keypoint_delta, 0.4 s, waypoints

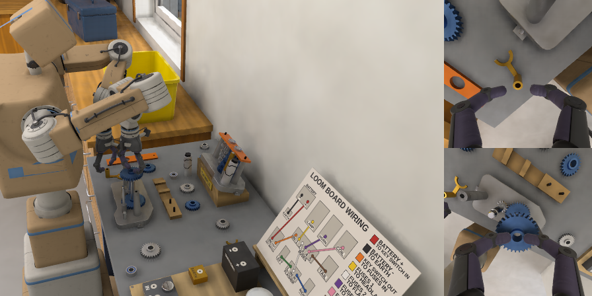R -258 842 1219, 0 100 0, 78 0 -63, 19, tips 0 -19 131, 0 17 131. L -397 960 1403, 0 100 0, -39 0 -92, 37, tips 0 27 130, 0 -26 131. Base. Camera 1865, 3 51 86, 100 -7 0

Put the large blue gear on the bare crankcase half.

R502541499509499495486500513t500516490i500476484 L500500500498500496502500504t500500500i500499500 B500500500
